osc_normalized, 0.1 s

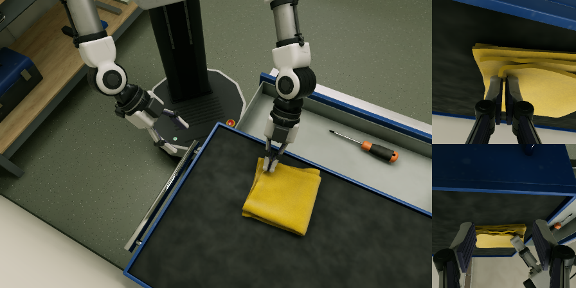R 653 -129 1054, 36 48 -80, -80 60 0, 60. L 772 75 1002, 41 -35 -84, 57 82 -6, 2. Camera 1087 -117 1766, -47 9 -88, 28 96 -5

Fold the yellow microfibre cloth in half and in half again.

[0.000, 0.000, 0.000, 0.000, 0.000, 0.000, -0.26, -0.013, -0.017, 0.000, 0.010, -0.011, -0.013, 0.98]
